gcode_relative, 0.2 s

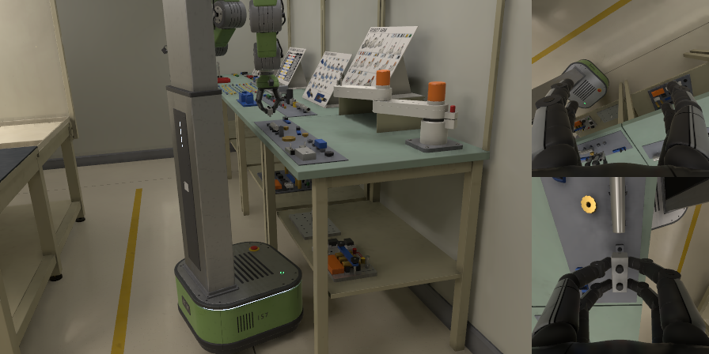R 272 174 859, 0 0 -100, -96 27 0, 16, tips 18 -16 146, 18 16 146, -18 15 146, -18 -18 146. L 21 539 992, 0 0 -100, 68 73 0, 126, tips 18 74 147, 18 -74 147, -18 -74 147, -18 74 147. Base. Camera -659 -1601 1196, 43 85 -30, 88 -46 -4

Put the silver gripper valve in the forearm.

T1 G91 G1 X-0.3 Y-0.2 Z1.7 A0.0 B0.0 C0.0 S1.5
